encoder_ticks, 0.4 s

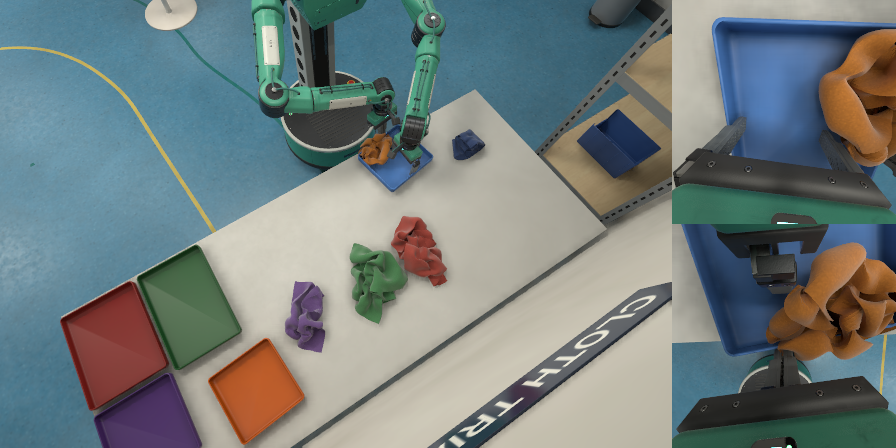R joints 76 30 -93 101 69 -80 65, 577 -85 803, 13 1 -99, 13 -99 0, 2. L joints 79 -10 -92 34 84 -80 -44, 727 -86 797, 0 -1 -100, -100 -1 0, 108. Torso joints 585. Base. Camera 1210 -664 2015, -31 17 -94, 52 85 -1
2915,2385,995,3193,2837,1137,2793,2,2944,1933,996,2438,3005,1136,1544,108,585,0,0,2048

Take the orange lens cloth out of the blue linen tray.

2918,2382,997,3184,2843,1136,2785,0,2932,1932,981,2430,2977,1183,1543,108,584,0,0,2048
